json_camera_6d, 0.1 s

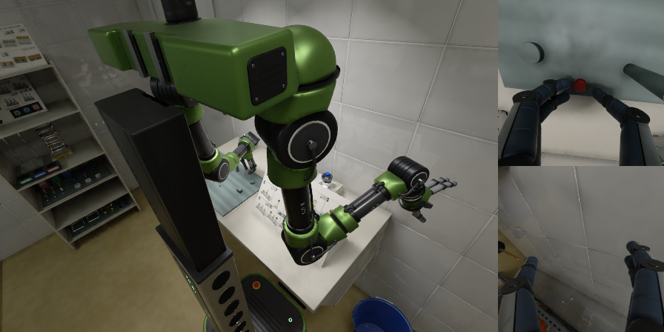R 611 116 782, 88 16 45, 33 -88 -34, 126, tips 0 -75 146, 12 74 147, -12 74 147. L 0 18 1437, 16 80 58, -65 -36 67, 32, tips 0 25 145, 12 -24 147, -12 -24 146. Base. Camera 939, -12 -78 -61
{"right": {"position": [0.611, 0.116, 0.782], "rotation": [-0.344, -0.444, 0.827, 0.328, -0.882, -0.337], "gripper": 0.126, "thumb": [0.000, -0.075, 0.146], "index": [0.012, 0.074, 0.147], "middle": [-0.012, 0.074, 0.147]}, "left": {"position": [0.000, 0.018, 1.437], "rotation": [-0.747, 0.479, -0.460, -0.646, -0.361, 0.673], "gripper": 0.032, "thumb": [0.000, 0.025, 0.145], "index": [0.012, -0.024, 0.147], "middle": [-0.012, -0.024, 0.146]}, "base": [0.000, 0.000, 0.000]}

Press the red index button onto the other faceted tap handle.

{"right": {"position": [0.611, 0.116, 0.782], "rotation": [-0.344, -0.444, 0.827, 0.329, -0.882, -0.337], "gripper": 0.126, "thumb": [0.000, -0.075, 0.146], "index": [0.012, 0.074, 0.147], "middle": [-0.012, 0.074, 0.147]}, "left": {"position": [0.003, 0.031, 1.446], "rotation": [-0.747, 0.479, -0.461, -0.646, -0.361, 0.673], "gripper": 0.032, "thumb": [0.000, 0.025, 0.145], "index": [0.012, -0.024, 0.147], "middle": [-0.012, -0.024, 0.146]}, "base": [0.000, 0.000, 0.000]}
